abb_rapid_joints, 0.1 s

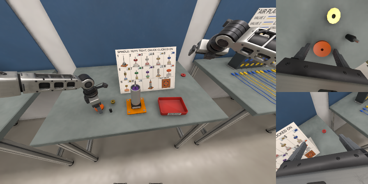R joints 87 58 -80 96 47 -70 -120, 616 -349 286, 73 -22 -64, -30 -96 0, 110. L joints 86 45 -116 89 88 -61 -14, 464 252 13, 0 0 -100, -86 -51 0, 77. Torso joints 482. Base. Head 0 46. Camera 121 0 506, 70 0 -72, 0 -100 0
T_ROB_R: MoveAbsJ [87.3,57.5,-79.8,95.8,47.3,-69.9,-119.8], vmax, fine, tool0;
T_ROB_R: g_MoveTo 110.0;
T_ROB_L: MoveAbsJ [86.0,44.5,-115.8,88.6,87.8,-61.4,-14.0], vmax, fine, tool0;
T_ROB_L: g_MoveTo 77.4;
Set_torso [481.6];
Set_base [0.0,0.0,0.0];
Set_head [0.0,46.0];

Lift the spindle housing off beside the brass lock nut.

T_ROB_L: MoveAbsJ [88.7,45.7,-114.7,91.7,88.0,-64.0,-15.5], vmax, fine, tool0;
T_ROB_L: g_MoveTo 79.4;
Set_base [-0.1,0.0,0.0];
Set_head [-0.1,45.9];
